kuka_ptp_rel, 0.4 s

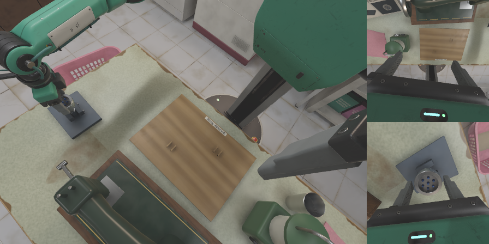R joints 80 32 -80 53 -100 88 -148, 778 -339 103, 1 -1 -100, -21 -98 1, 68. L joints 126 30 -96 75 118 -110 49, 609 187 508, 0 0 -100, 0 -100 0, 110. Torso joints 618. Camera 692 87 637, -33 -24 -91, -78 61 12

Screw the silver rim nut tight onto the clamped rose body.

R: PTP_REL {A1 0.04, A2 -0.10, A3 -0.07, A4 -0.17, A5 -0.03, A6 0.17, A7 -0.35}
R: GRIP(47.4)
